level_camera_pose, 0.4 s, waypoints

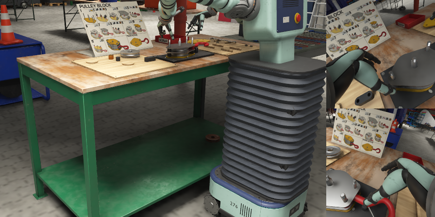R 178 255 1938, -40 84 -36, -65 1 76, 57, tips 13 -8 104, 13 86 105, 5 37 62. L 23 278 1764, 32 91 25, 65 -1 -76, 48, tips 12 2 105, 13 -80 105, 5 -36 62. Base. Camera 1248, 0 35 94, 100 -1 0
R544564735460584464435501576057t500500500i500500500m500500500 L506569691532591525565499424048t500500500i500500500m500500500 B500500500

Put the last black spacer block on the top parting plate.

R555564769464587467434501575057 L491565681517598513565499424048i500499500m500500499
